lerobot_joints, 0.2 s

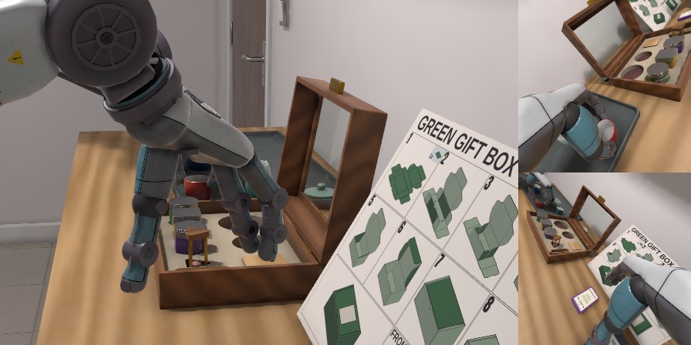R joints 95 88 -48 99 105 -70 -22, 647 -565 164, 0 0 -100, 85 53 0, 119, tips 21 -14 152, 30 130 154, 6 130 155. L joints 143 53 -115 118 70 -46 45, 713 134 53, 1 -1 -100, -86 50 -2, 46, tips 21 -23 153, 30 -90 154, 5 -90 154. Torso joints 353. Base. Camera 582 -1235 423, 17 95 -26, 98 -17 1
{"right_j1.pos": 94.9, "right_j2.pos": 88.3, "right_j3.pos": -48.1, "right_j4.pos": 99.3, "right_j5.pos": 104.8, "right_j6.pos": -69.7, "right_j7.pos": -21.8, "right_grip.pos": 100, "right_thumb_x.pos": 21.3, "right_thumb_y.pos": -13.5, "right_thumb_z.pos": 151.9, "right_index_x.pos": 29.9, "right_index_y.pos": 129.6, "right_index_z.pos": 153.6, "right_middle_x.pos": 5.8, "right_middle_y.pos": 130.3, "right_middle_z.pos": 154.5, "left_j1.pos": 143.0, "left_j2.pos": 53.3, "left_j3.pos": -115.3, "left_j4.pos": 118.4, "left_j5.pos": 70.4, "left_j6.pos": -45.9, "left_j7.pos": 44.7, "left_grip.pos": 39, "left_thumb_x.pos": 21.4, "left_thumb_y.pos": -23.2, "left_thumb_z.pos": 153.2, "left_index_x.pos": 29.5, "left_index_y.pos": -89.7, "left_index_z.pos": 154.4, "left_middle_x.pos": 5.4, "left_middle_y.pos": -89.9, "left_middle_z.pos": 154.2, "t1.pos": 353.3, "forward.pos": 0.0, "left.pos": 0.0, "turn_left.pos": 0.0}

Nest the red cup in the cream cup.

{"right_j1.pos": 95.1, "right_j2.pos": 88.3, "right_j3.pos": -48.0, "right_j4.pos": 99.3, "right_j5.pos": 104.8, "right_j6.pos": -69.9, "right_j7.pos": -21.7, "right_grip.pos": 100, "right_thumb_x.pos": 21.3, "right_thumb_y.pos": -13.4, "right_thumb_z.pos": 152.0, "right_index_x.pos": 30.0, "right_index_y.pos": 129.5, "right_index_z.pos": 153.6, "right_middle_x.pos": 5.7, "right_middle_y.pos": 130.2, "right_middle_z.pos": 154.5, "left_j1.pos": 145.7, "left_j2.pos": 53.3, "left_j3.pos": -115.4, "left_j4.pos": 118.4, "left_j5.pos": 73.5, "left_j6.pos": -46.7, "left_j7.pos": 43.4, "left_grip.pos": 26, "left_thumb_x.pos": 22.1, "left_thumb_y.pos": -32.2, "left_thumb_z.pos": 151.9, "left_index_x.pos": 29.2, "left_index_y.pos": -83.4, "left_index_z.pos": 153.4, "left_middle_x.pos": 5.7, "left_middle_y.pos": -87.2, "left_middle_z.pos": 153.5, "t1.pos": 351.5, "forward.pos": 0.0, "left.pos": 0.1, "turn_left.pos": 0.0}
